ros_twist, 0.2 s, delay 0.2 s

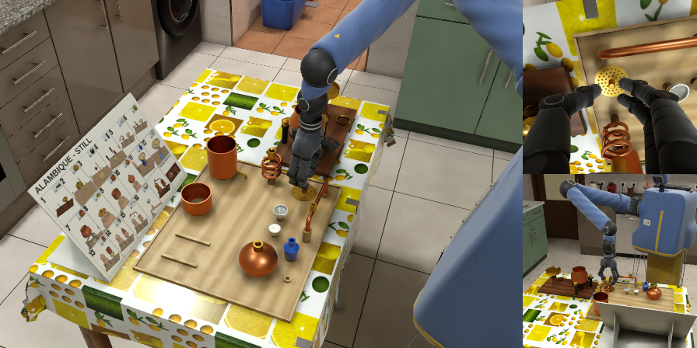R 634 -57 66, 0 0 -100, -21 98 0, 27, tips 0 -26 177, 15 24 178, -15 24 179. Base. Camera -27 792 1046, 52 -53 -67, -71 -71 0

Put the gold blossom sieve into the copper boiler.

twist: {linear: {x: -0.002, y: 0.003, z: -0.012}, angular: {x: 0.00, y: 0.00, z: 0.00}}
gripper: {position: 0.027}
thumb: {thumb_x: 0.000, thumb_y: 0.000, thumb_z: 0.000}
index: {index_x: 0.000, index_y: 0.000, index_z: 0.000}
middle: {middle_x: 0.000, middle_y: 0.000, middle_z: 0.000}
cmd_vel: {linear: {x: 0.000, y: 0.000}, angular: {z: 0.00}}
